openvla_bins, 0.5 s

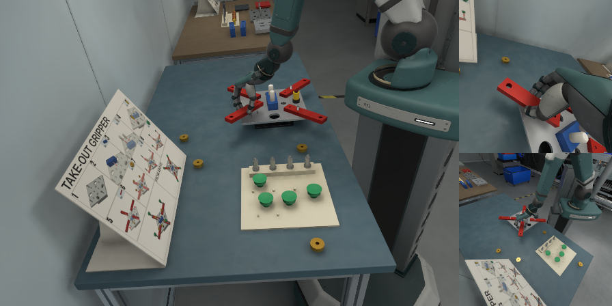R 50 -149 1090, -2 88 47, -68 -36 64, 27, tips 15 26 124, 23 68 125, 6 68 125. Base. Camera 642, -11 -80 -59

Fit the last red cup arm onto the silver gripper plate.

129 135 133 128 128 128 33 128 128 128 128 128 128 128 128 128 128 128 128
